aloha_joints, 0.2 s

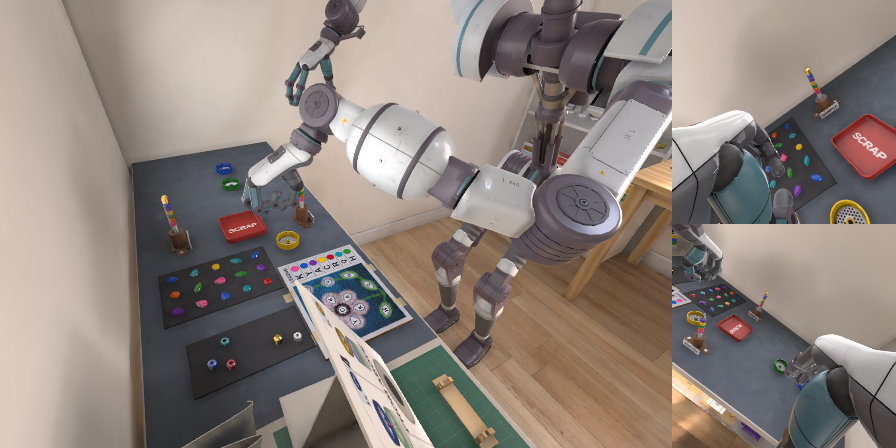R joints 30 146 -38 134 29 -1 101, 483 -497 262, 0 0 -100, 100 0 0, 119, tips 21 -13 152, 30 130 154, 6 130 155. L joints 95 15 -69 91 37 -84 57, 805 -129 139, -1 0 -100, -99 16 1, 7, tips 24 -38 134, 26 -78 136, 9 -54 93. Torso joints 437. Base. Camera 1036 446 557, -46 -66 -59, -83 55 3
[1.651, 0.261, -1.207, 1.585, 0.639, -1.472, 1.003, 0.06, 0.024, -0.038, 0.134, 0.026, -0.078, 0.136, 0.009, -0.054, 0.093, 0.520, 2.547, -0.672, 2.336, 0.509, -0.016, 1.768, 1.00, 0.021, -0.013, 0.152, 0.030, 0.130, 0.154, 0.006, 0.130, 0.155, 0.437, 0.000, 0.000, 0.000]

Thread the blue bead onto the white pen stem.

[1.648, 0.284, -1.195, 1.511, 0.624, -1.429, 0.998, 0.07, 0.024, -0.038, 0.134, 0.026, -0.077, 0.136, 0.009, -0.054, 0.093, 0.519, 2.548, -0.671, 2.335, 0.510, -0.016, 1.768, 1.00, 0.021, -0.013, 0.152, 0.030, 0.130, 0.154, 0.006, 0.130, 0.155, 0.437, 0.000, 0.000, 0.000]
